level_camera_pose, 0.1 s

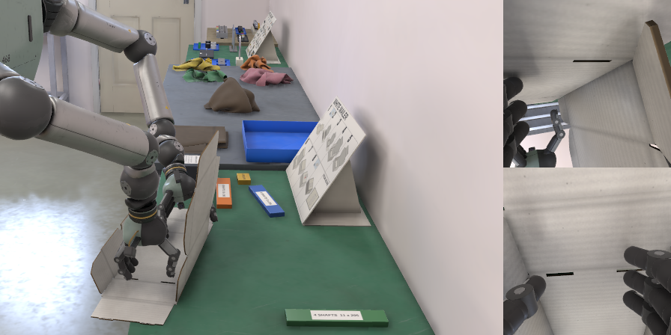R -197 710 1254, 4 98 21, -99 1 14, 71, tips 0 -47 145, 23 41 146, 0 41 146, -23 41 146. L -132 709 1497, 29 50 -81, 95 -21 22, 109, tips 0 64 145, 23 -65 147, 0 -63 147, -23 -62 147. Base. Camera 758, 1 35 94, 100 -4 0
R451677564504598521401501514071t500500500i500500500m500500500r500500500 L467677624529550419595479522109t500500500i500500500m500500500r500500500 B500500500

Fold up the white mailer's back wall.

R451678550504596527401500514061t500509500i500496500m500496500r500496500 L466679625530551419595478522108t500498500i500499500
